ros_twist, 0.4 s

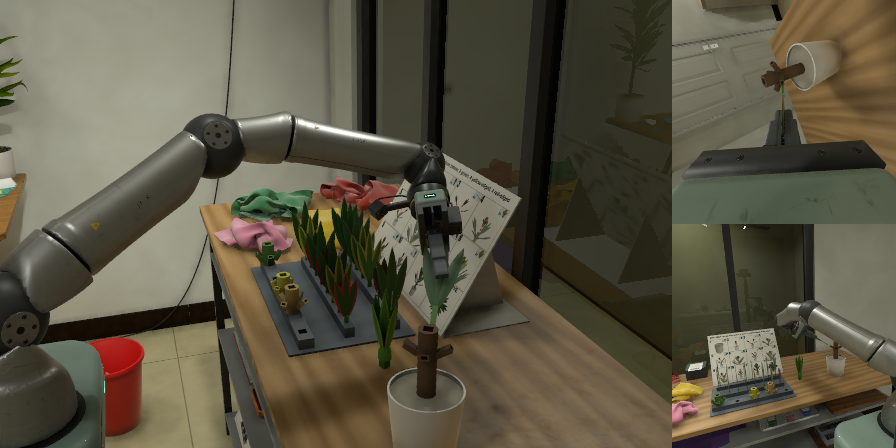R 658 -20 234, -21 -83 -51, 28 45 -85, 2. Base. Camera 230 -918 703, 26 89 -37, 96 -29 -2

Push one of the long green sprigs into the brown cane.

twist: {linear: {x: -0.003, y: -0.006, z: -0.002}, angular: {x: 0.00, y: 0.00, z: 0.00}}
gripper: {position: 0.000}
cmd_vel: {linear: {x: 0.000, y: 0.000}, angular: {z: 0.000}}
